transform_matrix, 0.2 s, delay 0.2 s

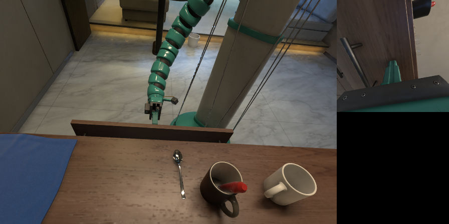R 579 9 165, 69 71 -18, 12 13 98, 0. Camera 877 277 704, -55 -40 -73, -69 72 12
matrix: -0.717 0.120 0.686 0.579 0.697 0.129 0.706 0.009 -0.004 0.984 -0.176 0.165; gripper: 0.000

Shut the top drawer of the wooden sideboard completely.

matrix: -0.716 0.122 0.687 0.628 0.698 0.131 0.704 0.057 -0.004 0.984 -0.179 0.164
